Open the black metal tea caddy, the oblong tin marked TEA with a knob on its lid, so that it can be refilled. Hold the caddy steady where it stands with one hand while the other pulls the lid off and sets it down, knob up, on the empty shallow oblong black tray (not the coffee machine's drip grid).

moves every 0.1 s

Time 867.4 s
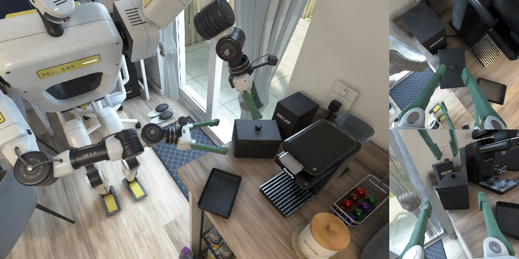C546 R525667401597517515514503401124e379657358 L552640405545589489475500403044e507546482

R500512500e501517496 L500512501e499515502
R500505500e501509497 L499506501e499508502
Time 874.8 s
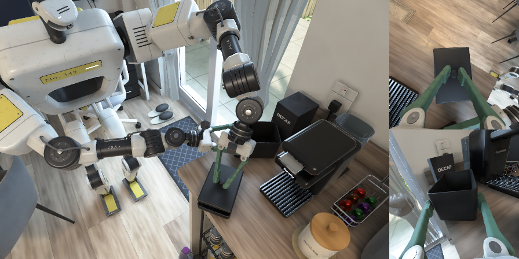C546 R543674405597518515515503401116e394657373 L519670353474588461418501557019e521584457

L500513501
L500512501
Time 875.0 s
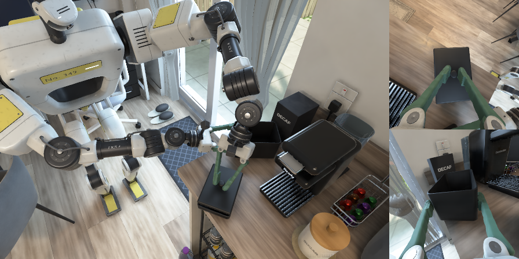C546 R543674405597517515515503401116e394657373 L519672353474588461418501557019e522585457

L500510500
L500507500
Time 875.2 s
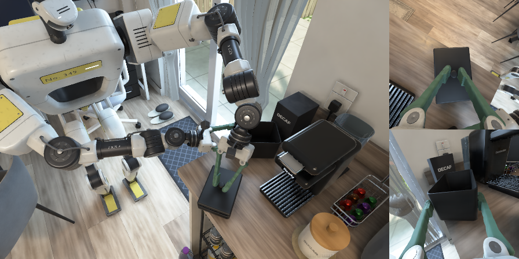C546 R543674405597518515515503401116e394657373 L519675353474588461418500557019e522586456

hold
hold
hold
